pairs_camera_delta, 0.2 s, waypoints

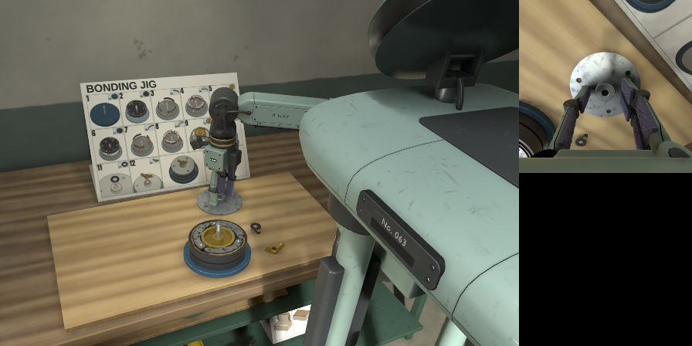R -102 53 1219, -8 85 52, 42 -44 79, 50. Base. Camera 726, 8 -85 -52

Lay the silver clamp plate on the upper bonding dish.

position x=+1 y=+2 z=+0 grip=-7 | base forward=+0 left=+0 turn_left=+0.0
